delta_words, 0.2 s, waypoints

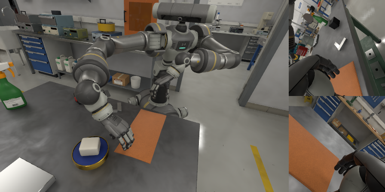R -60 394 325, 0 100 0, 94 0 -34, 48, tips 12 9 104, 17 70 105, 3 70 105, -10 70 102, -23 72 92. L 98 357 568, 3 95 -30, 99 0 11, 48, tips 13 -9 105, 18 -69 105, 3 -69 105, -10 -70 102, -23 -71 91. Camera 453, 3 53 84, 100 -6 0

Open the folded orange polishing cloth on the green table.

R right 0 tipaway 0 close 1t500499500i500500500m500500500r500500500l500500500 L left 24 down 11 near 5 tipnear 2 cw 9 open 1t500500500i500500500m500500500r500500500l500499500
